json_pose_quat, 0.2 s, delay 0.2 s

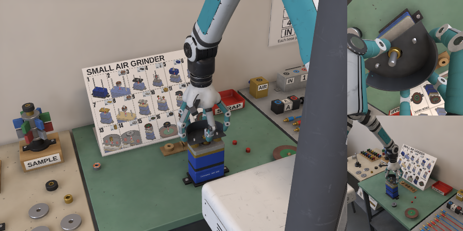R 553 29 162, 0 0 -100, 100 -2 0, 71, tips 0 -48 146, 61 -19 147, 24 33 147, -24 33 146, -61 -19 147. Base. Camera -272 417 775, 80 -29 -53, -37 -93 -5
{"arm": {"position": [0.553, 0.029, 0.162], "rotation": [0.002, 0.715, 0.699, 0.002], "gripper": 0.071, "thumb": [0.000, -0.048, 0.146], "index": [0.061, -0.019, 0.147], "middle": [0.024, 0.033, 0.147], "ring": [-0.024, 0.033, 0.146], "little": [-0.061, -0.019, 0.147]}, "base": [0.000, 0.000, 0.000]}

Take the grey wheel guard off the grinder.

{"arm": {"position": [0.554, 0.029, 0.175], "gripper": 0.067, "thumb": [0.000, -0.046, 0.146], "index": [0.048, -0.016, 0.147], "middle": [0.024, 0.032, 0.147], "ring": [-0.023, 0.031, 0.145], "little": [-0.048, -0.016, 0.146]}}
